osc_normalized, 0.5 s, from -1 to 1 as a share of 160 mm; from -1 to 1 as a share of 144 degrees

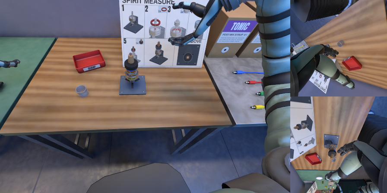R 486 -197 285, 66 71 -25, -41 5 -91, 68, tips 13 -1 104, 18 80 105, 3 80 105. L 536 303 229, 84 -15 -52, 49 63 60, 81, tips 13 10 103, 18 -89 104, 3 -90 105. Base. Camera 148 -19 453, 55 -17 -82, -24 -97 4

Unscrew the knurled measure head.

[0.044, 0.247, -0.051, 0.042, 0.203, -0.169, -0.69, 0.000, 0.000, 0.000, 0.000, 0.000, 0.000, 0.000, 0.000, 0.000, 0.222, -0.380, -0.289, -0.108, 0.186, 0.160, -1.00, 0.000, 0.000, 0.000, 0.000, 0.000, 0.000, 0.000, 0.000, 0.000, 0.000, 0.000, 0.000]
